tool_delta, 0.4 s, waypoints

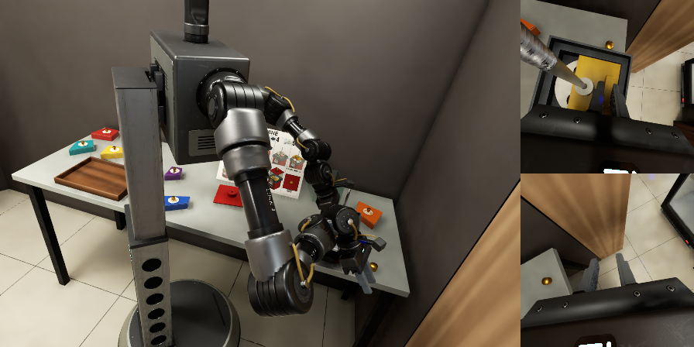R 384 650 542, 53 78 -33, -53 0 -85, 32. L 374 679 826, 53 82 -20, -35 0 -94, 13. Base. Camera 841, 7 52 85, 99 -13 0

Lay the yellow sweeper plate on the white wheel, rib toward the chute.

R500500500 L499500501500500500487 B500500500
